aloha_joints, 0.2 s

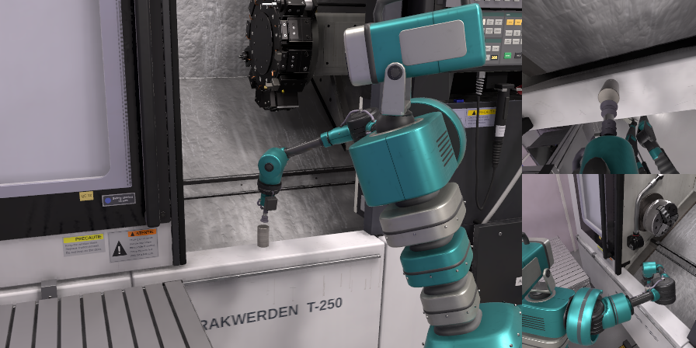R joints 106 58 -109 66 -89 59 55, 508 -380 80, 16 -7 -98, -70 -71 -6, 0. Torso joints 430. Camera -161 1020 641, 42 -87 -26, -90 -44 1
[1.851, 1.005, -1.906, 1.155, -1.551, 1.023, 0.967, 0.00, 0.430]

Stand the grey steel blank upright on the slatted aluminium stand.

[1.805, 0.961, -1.892, 1.057, -1.490, 1.036, 0.896, 0.00, 0.430]
